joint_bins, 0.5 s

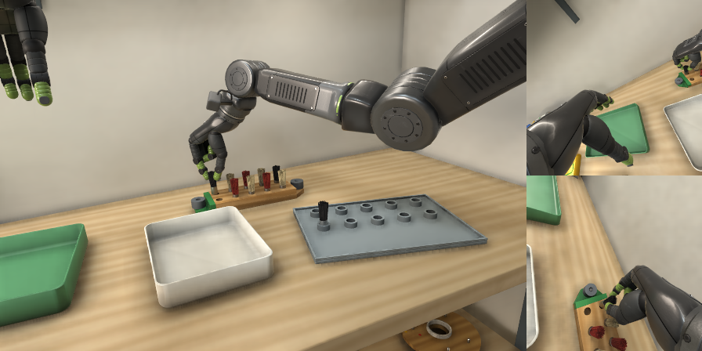R joints 51 11 -18 55 27 -66 -10, 666 -201 70, 0 0 -100, 95 30 -1, 4, tips 16 33 124, 16 58 125, 7 45 63, -10 43 56, -22 42 51. L joints 95 33 -85 89 68 -72 46, 580 109 288, 0 0 -100, -98 22 0, 96, tips 15 12 123, 21 -106 124, 4 -106 125, -13 -107 122, -28 -104 102. Torso joints 381. Camera 62 254 322, 66 -67 -33, -73 -68 -7

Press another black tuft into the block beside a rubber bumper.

128 128 128 126 128 131 127 0 128 128 128 128 128 128 128 128 128 128 128 128 128 128 128 128 127 128 126 128 128 127 255 128 128 128 128 128 128 128 128 128 128 128 128 128 128 128 128
